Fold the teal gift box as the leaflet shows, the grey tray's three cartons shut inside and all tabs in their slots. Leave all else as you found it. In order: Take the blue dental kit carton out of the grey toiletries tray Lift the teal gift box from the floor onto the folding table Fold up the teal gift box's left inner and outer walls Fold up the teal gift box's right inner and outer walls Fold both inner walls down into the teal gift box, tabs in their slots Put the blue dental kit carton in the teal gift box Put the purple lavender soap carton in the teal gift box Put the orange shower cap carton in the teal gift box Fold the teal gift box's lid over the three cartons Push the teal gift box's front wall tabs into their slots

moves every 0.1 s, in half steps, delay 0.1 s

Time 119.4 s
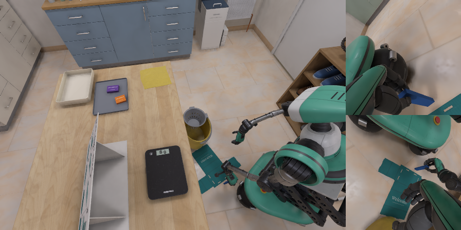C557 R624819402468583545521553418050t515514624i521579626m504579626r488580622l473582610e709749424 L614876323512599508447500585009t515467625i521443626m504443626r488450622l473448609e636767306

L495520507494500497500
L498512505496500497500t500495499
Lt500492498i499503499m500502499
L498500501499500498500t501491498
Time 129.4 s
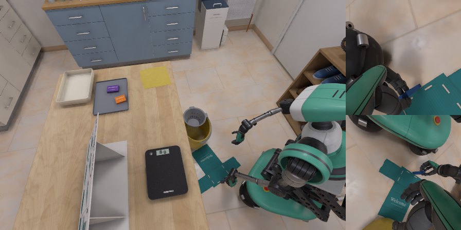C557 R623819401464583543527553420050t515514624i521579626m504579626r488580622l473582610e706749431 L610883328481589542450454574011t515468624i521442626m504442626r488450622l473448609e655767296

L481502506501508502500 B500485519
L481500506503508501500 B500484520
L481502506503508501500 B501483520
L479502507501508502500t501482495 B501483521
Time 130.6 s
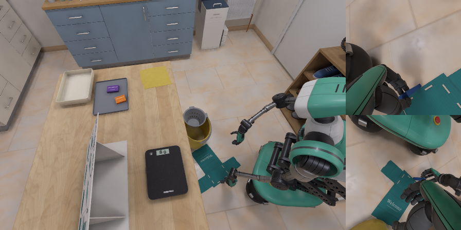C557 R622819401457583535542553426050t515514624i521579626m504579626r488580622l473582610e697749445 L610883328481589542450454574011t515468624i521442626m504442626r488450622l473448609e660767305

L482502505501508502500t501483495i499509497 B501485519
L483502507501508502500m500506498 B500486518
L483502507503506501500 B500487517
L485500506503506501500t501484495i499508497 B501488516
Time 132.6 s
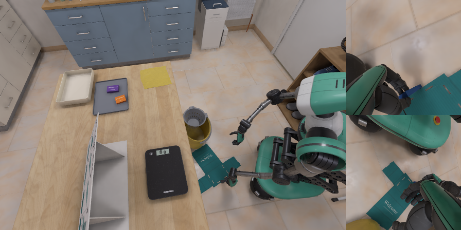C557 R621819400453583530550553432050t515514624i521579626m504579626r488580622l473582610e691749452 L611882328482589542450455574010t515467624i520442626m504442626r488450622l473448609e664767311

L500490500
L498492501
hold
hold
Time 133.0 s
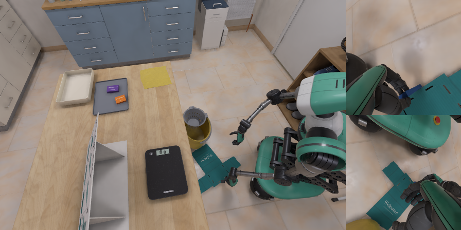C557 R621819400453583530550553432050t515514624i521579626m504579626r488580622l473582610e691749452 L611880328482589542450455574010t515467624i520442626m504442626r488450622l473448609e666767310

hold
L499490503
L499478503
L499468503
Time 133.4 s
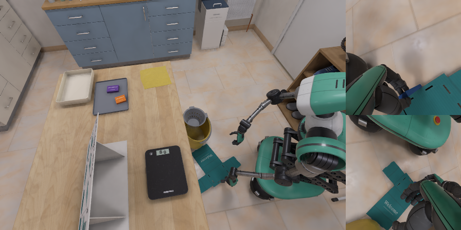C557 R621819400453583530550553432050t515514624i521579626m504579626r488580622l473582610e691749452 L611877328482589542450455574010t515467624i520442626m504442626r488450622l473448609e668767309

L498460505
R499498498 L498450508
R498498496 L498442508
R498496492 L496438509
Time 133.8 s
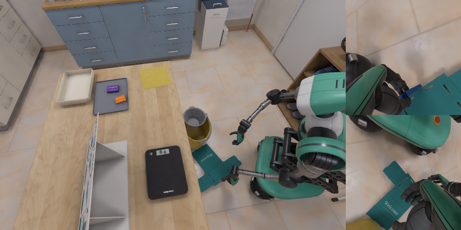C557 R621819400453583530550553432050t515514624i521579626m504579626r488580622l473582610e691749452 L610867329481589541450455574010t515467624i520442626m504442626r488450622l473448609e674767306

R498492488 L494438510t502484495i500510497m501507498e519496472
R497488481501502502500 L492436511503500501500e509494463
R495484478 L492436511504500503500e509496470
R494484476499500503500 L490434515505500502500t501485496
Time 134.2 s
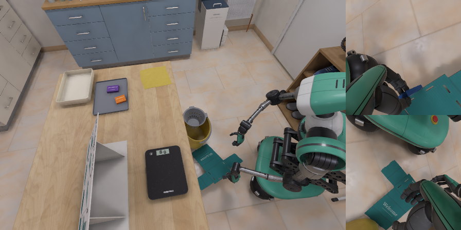C557 R620817396453583531549554431050t515514624i521579626m504579626r488580622l473582610e689750450 L609854331481589542450454574010t515467624i521442626m504442626r488450622l473448609e677766300

R493484474 L490434515506500503500
R492486473499502503500 L486434517507500505500t501487496i499508497m500506497
R490492474 L486436517507500505500t500488497m500505498e499496482
R490496474 L487438521506500503500t500490497i500507498e489494472
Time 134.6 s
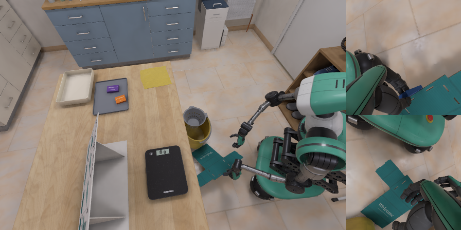C557 R618814390452582531548554431050t515514624i521579626m504579626r488580622l473582610e687750447 L606840334479586545451450572010t515467625i521442626m504442626r488450622l473448609e679766298

R490498474501502502500 L487440523506500503500t500491497e490496482
R490504474 L486442524509500504500i500506498e495500498
R490508474499502503500 L482444526509500504500t500491498m500504498e492502502
R491510471 L483448528506500503500e483500498
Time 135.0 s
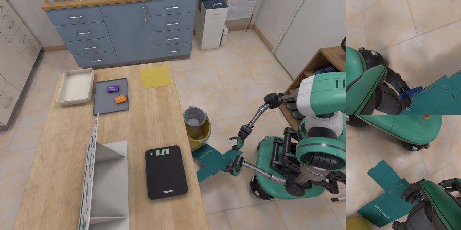C557 R616815385451581532546555430050t515514624i521579626m504579626r488580622l473582610e684751442 L603827340476584550452445569010t515468624i521442626m504442626r488450622l473448609e677765296

R493512472 L483448528506502503500t501488497i499507498m500505498e480500497
R494516473501500502500 L481450528506500503500e477500495
R494518473 L482454530506500503500t501490497e478500501
R494516476499502503500 L482456530506500503500t501493498i500505499
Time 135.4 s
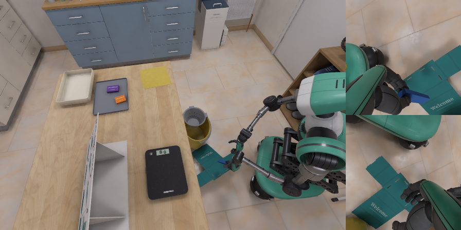C557 R614819379451581532545556430050t515514624i521579626m504579626r488580622l473582610e682752437 L599817346475581553454442567007t515465624i520443626m504443626r488450622l473448609e672765296

R496514480 L481458528505500504500t500494498i500505498m500503498
R497512486 L483466528504500503500t500495499i500504499m500503499
R497506490 L481472528504500503500t500496499m500502499
L485476527i500503499
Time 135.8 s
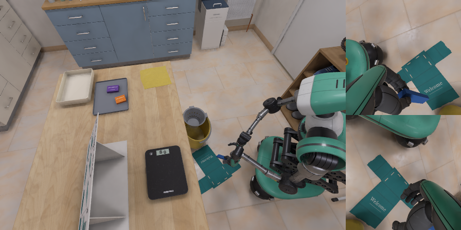C557 R613821376450580532544556430050t515514624i521579626m504579626r488580622l473582610e681753434 L595809352473579556455439565009t515467625i521443626m504443626r488450622l473448609e668766300

L487478523
R500500500 L488482520t500496499
L490486515t500497499
L493492508t500496499
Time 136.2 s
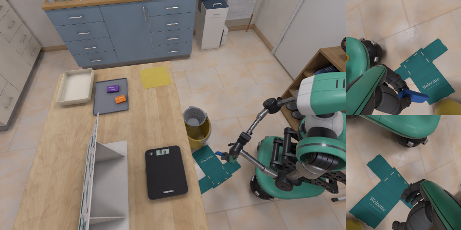C557 R613821376450580532544556430050t515514624i521579626m504579626r488580622l473582610e681753433 L593805356473578556455438565009t515467625i521443626m504443626r488450622l473448609e665766304

hold
Lt500493498
Li500503499
hold
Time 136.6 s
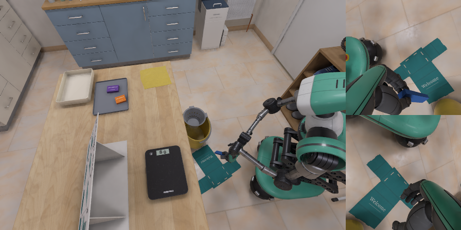C557 R613821376450580532544556430050t515514624i521579626m504579626r488580622l473582610e681753433 L592805357473578556455438565008t515467624i521443626m504443626r488450622l473448609e664766304

Lt501493498 B502509498
Lt501492498i500505498 B506521494
Lm500503499 B508529491
L499502498t501491498 B506525493
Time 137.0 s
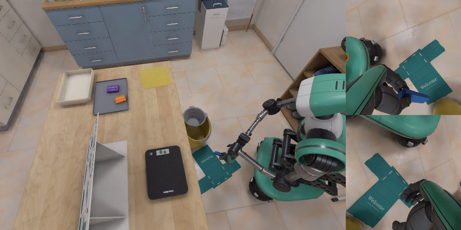C557 R608821371451580533543556429050t515514624i521579626m504579626r488580622l473582610e677753428 L587805353473578556456438565008t515466624i521443626m504443626r488450622l473448609e659766299

hold
hold
hold
Lt500493498
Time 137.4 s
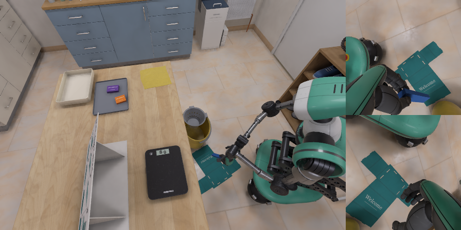C557 R607821370451580533543556429050t515514624i521579626m504579626r488580622l473582610e676753426 L586804352474578556457438566008t515466625i521443626m503443626r488450622l473448609e657766297

Lt500494498m501503499
Li499504499
Lt500495499
Lt500494499
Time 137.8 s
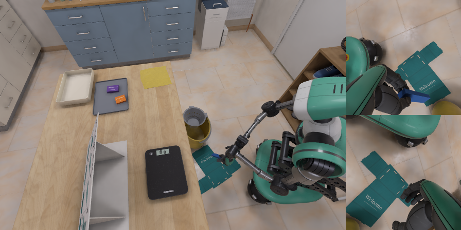C557 R607821370451580533543556429050t515514624i521579626m504579626r488580622l473582610e676753426 L586805351474578556457438566008t515467624i521443626m504443626r488450622l473448609e657766297

hold
hold
R524504507503500501500 L507504492t501495498i500503499m500502499
R550512516504500503500 L515512482497500499500t500496499
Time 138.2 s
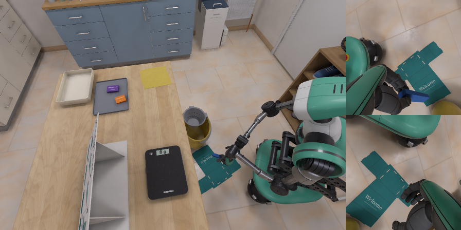C557 R609822370451580534543556429050t515514624i521579626m504579626r488580622l473582610e677753427 L586805351474578556457438566009t515467625i521443626m504443626r488450622l473448609e657766297

R563516520505500504500 L528526473494500497500t500497499
R561516519506500503500 L543538467490502494500t500496499
R549514514506500503500 L559550463485504490500
R537512509 L567558461482504487500t500495498
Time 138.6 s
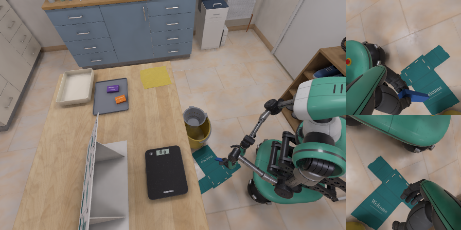C557 R621825374448577537541560432050t515514624i521579626m504579626r488580622l473582610e686755433 L595813344478583551455445571009t515467625i521443626m504443626r488450622l473448609e664766292

R531512506504500503500 L564568458482502487500e530494472
R526510502505500502500 L557576455483502489500t501494498
R521510500505500502500 L549582452483502489500t501490498i500505499m500503499
R518510499504500503500 L540588453485500490500t501487497i500507498
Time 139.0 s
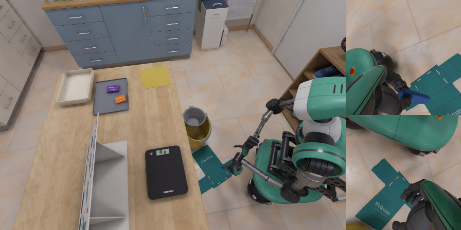C557 R626827375447575539540563434050t515514624i521579626m504579626r488580622l473582610e689756434 L608829334486591540452459578008t515466624i521443626m504443626r488450622l473448609e670765287

R517512498504500503500 L530594459487500493500t501487496m500504498
R514510497504500503500 L525598463487500493500t501490497e493502504
R510510497504500503500 L517600472487500493500t500493498i499506498m500504498e477506517
R507508496 L510602481487500493500t500495498i499505498e466508533
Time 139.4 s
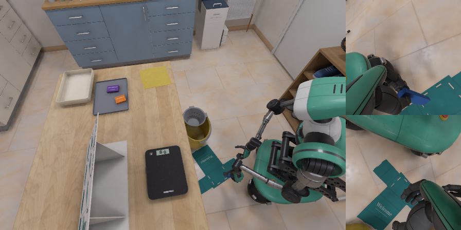C557 R629829374446573541539565435050t515514624i521579626m504579626r488580622l473582610e691757434 L613851326491595531450469581008t515466624i521443626m504443626r488450622l473448609e669765288

R505506497503500501500 L507602487487500493500t500496499i500504499m500503499e457508546
R505504497 L506600490489500492500i500503499m500502499e449508556
L502588495489498492500t501493498
R504502498 L500572500490500494500i500504498
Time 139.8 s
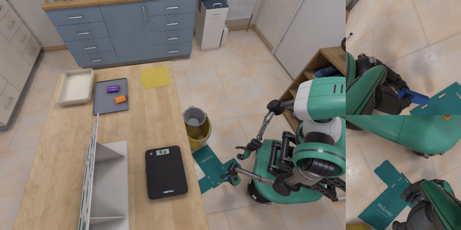C557 R630831374446573542539566436050t515514624i521579626m504579626r488580622l473582610e691758433 L614872323497597522449479583009t515467624i521443626m504443626r488450622l473448609e658767300

R502500499501500502500 L500552504493500495500t501494499
L502538504494500497500t500493498m500503499
L501524502t501490497i499506498
L501512502
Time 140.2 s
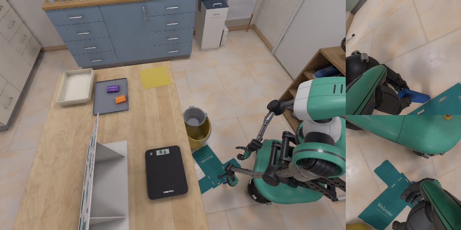C557 R630831374445572542538567436050t515514624i521579626m504579626r488580622l473582610e691758433 L614882324499598518448484584008t515466624i521443626m504443626r488450622l473448609e648765311

L500504500m501504498
hold
hold
hold
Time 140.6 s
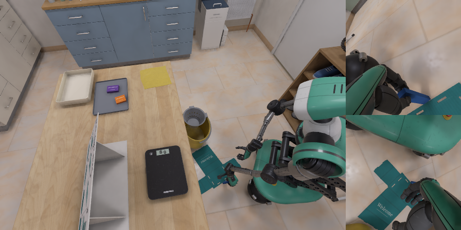C557 R630831374445572542538567436050t515514624i521579626m504579626r488580622l473582610e691758433 L614882324499598518448484584008t515466624i521443626m504443626r488450622l473448609e647764312

L500500500t500490497i500507498
L498502501
L495500503
L492500507
L491502509
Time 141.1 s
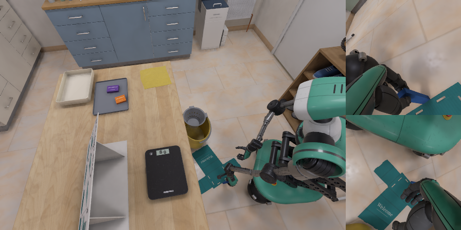C557 R630831374445572542538567436050t515514624i521579626m504579626r488580622l473582610e691758433 L614882324499598518448484584007t515466624i521443626m504443626r488450622l473448609e645764314

L490502510t501491498i499506498
L489500509499498498500
L489500509502498499500
L490498510505500502500
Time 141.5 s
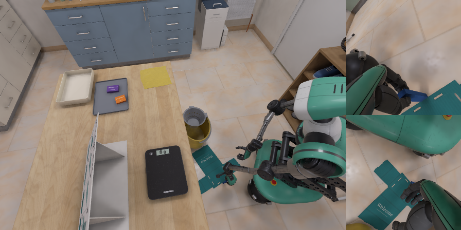C557 R631831374445572542538567436050t515514624i521579626m504579626r488580622l473582610e691758433 L611882327500598518448484584006t515465624i521444626m504444625r488450622l473448609e640761319

L495500507507500505500t500493498i500504499
L495500507512498509500t500494498i500503499m500502500
L497500506516498509500t500495498m500501500
L496500505519498510500i500503499
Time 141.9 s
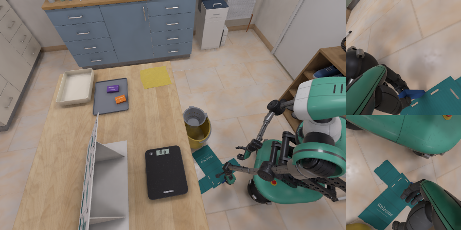C557 R630831374445572542538567436050t515514624i521579626m504579626r488580622l473582610e691758433 L610882329495597525448476582009t515467625i521444626m504444625r488450622l473448609e646764313

L497500504518498513500t500495499
L502502499518498513500t501493498
L501502497517498511500t501490498i500505499m500503499
L502502499516498509500
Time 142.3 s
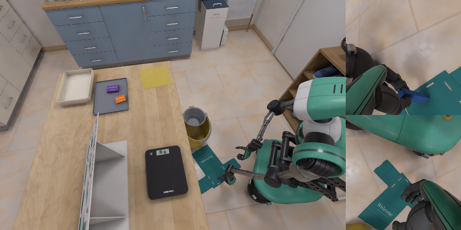C557 R630831374445572542538567436050t515514624i521579626m504579626r488580622l473582610e691758433 L609883330487592537449462577008t515467624i521443626m504443626r488450622l473448609e654766305

L502502499514498508500t501492498i500505498
Lt500494498
Lt500496499i499504499m500503499
Lt500496499i499503499m500502499
